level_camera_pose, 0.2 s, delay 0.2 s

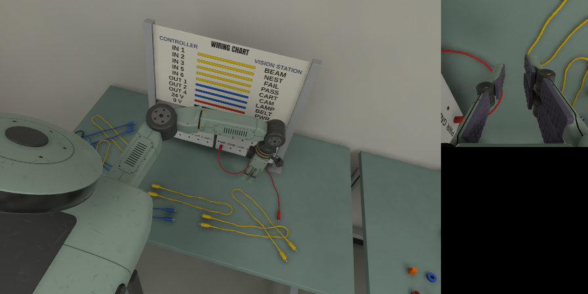R 217 956 712, -17 98 4, -27 0 -96, 25. Base. Camera 1041, 9 75 66, 99 -12 0
R554739428483598504473500404025 B500500500

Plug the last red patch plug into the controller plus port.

R567741414485599491549500413025
